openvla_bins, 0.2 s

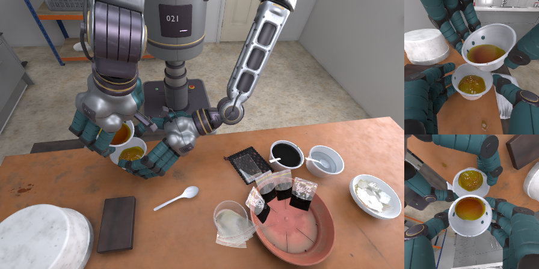R -274 -13 599, -40 43 81, -50 64 -58, 91, tips 0 -64 231, 37 44 235, 0 55 235, -37 42 234. L -231 57 654, -92 38 12, -25 -78 58, 103, tips 0 71 232, 37 -57 235, 0 -60 235, -37 -58 235. Camera 625, 7 -61 -79

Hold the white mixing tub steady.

128 128 128 128 128 128 96 128 128 128 128 128 128 128 128 128 128 128 128 128 128 128 128 128 128 125 128 128 128 128 128 128 128 128 128 128 128 128
